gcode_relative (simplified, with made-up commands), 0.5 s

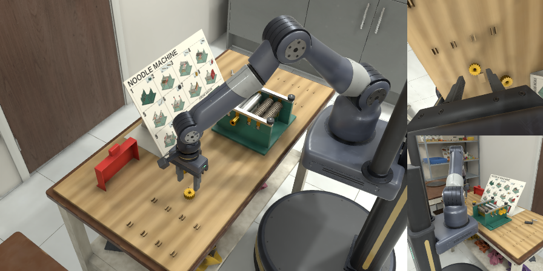R 430 418 830, 1 0 -100, 99 -13 0, 52. Base. Camera 5 1105 1791, 35 -64 -69, -87 -49 1

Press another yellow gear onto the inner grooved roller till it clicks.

G91 G1 X0.0 Y-0.1 Z-4.5 A-0.4 B0.1 C0.6 S51.9
